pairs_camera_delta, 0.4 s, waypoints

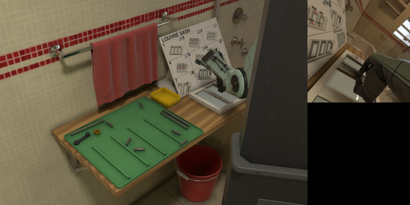R 350 -59 1556, 8 78 62, 81 -42 42, 0, tips 22 45 129, 25 67 131, 8 54 76, -13 52 67. Base. Camera 832, 0 -84 -55

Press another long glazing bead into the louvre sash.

position x=+3 y=+1 z=+3 rotation rx=+0.8 ry=-0.1 rz=+0.2 thumb thumb_x=+1 thumb_y=+4 thumb_z=-2 index index_x=+1 index_y=-5 index_z=-2 middle middle_x=+0 middle_y=-1 middle_z=+0 ring ring_x=+0 ring_y=+0 ring_z=+0 | base forward=+0 left=+0 turn_left=+0.0
